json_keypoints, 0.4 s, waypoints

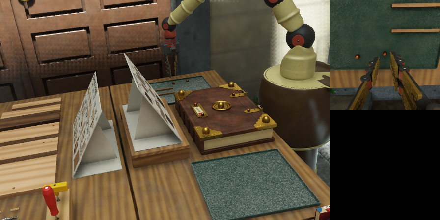R 453 -534 937, 0 1 -100, 98 -21 0, 26. Base. Camera 1263 1250 1720, -34 -82 -46, -90 42 -7
{"arm": {"points": [453.7, -535.2, 1056.8, 430.8, -529.7, 936.9, 476.0, -539.2, 936.7]}, "base": [0.0, 0.0, 0.000]}

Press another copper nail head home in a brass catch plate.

{"arm": {"points": [453.7, -532.8, 1045.4, 431.0, -528.4, 925.4, 476.2, -538.0, 925.4]}, "base": [-0.1, 0.0, 0.000]}
